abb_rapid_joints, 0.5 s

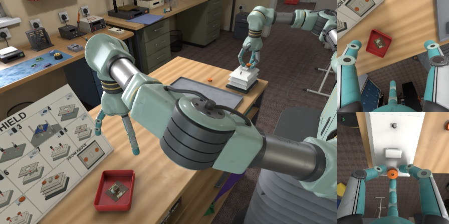R joints 118 70 -113 94 -118 113 -161, 451 -477 106, 0 0 -100, 82 -57 0, 34, tips 0 -25 146, 22 12 146, -21 12 147. L joints 121 37 -115 65 -105 118 -106, 578 327 221, 0 0 -100, 0 -100 0, 142, tips 0 82 147, 71 -41 147, -71 -41 147. Torso joints 305. Base. Camera 208 636 655, 45 -64 -62, -84 -54 -5
T_ROB_R: MoveAbsJ [117.7,70.3,-113.3,93.6,-117.8,112.6,-160.7], vmax, fine, tool0;
T_ROB_R: g_MoveTo 33.9;
T_ROB_R: Set_thumb [0.0,-25.3,146.4];
T_ROB_R: Set_index [21.7,12.1,146.5];
T_ROB_R: Set_middle [-21.3,12.4,146.8];
T_ROB_L: MoveAbsJ [121.2,36.8,-115.1,64.9,-105.4,117.9,-105.9], vmax, fine, tool0;
T_ROB_L: g_MoveTo 142.1;
T_ROB_L: Set_thumb [0.0,82.0,146.6];
T_ROB_L: Set_index [71.1,-41.0,146.5];
T_ROB_L: Set_middle [-71.1,-41.0,146.5];
Set_torso [305.2];
Set_base [0.0,0.0,0.0];

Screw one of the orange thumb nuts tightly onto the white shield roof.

T_ROB_R: MoveAbsJ [118.0,70.2,-113.8,93.5,-117.4,112.5,-162.8], vmax, fine, tool0;
T_ROB_R: g_MoveTo 24.6;
T_ROB_R: Set_thumb [0.0,-21.3,146.4];
T_ROB_R: Set_index [17.7,10.1,146.5];
T_ROB_R: Set_middle [-16.3,9.4,146.8];
T_ROB_L: MoveAbsJ [121.3,36.8,-115.2,64.8,-105.4,117.9,-106.0], vmax, fine, tool0;
Set_base [-0.1,-0.2,0.0];
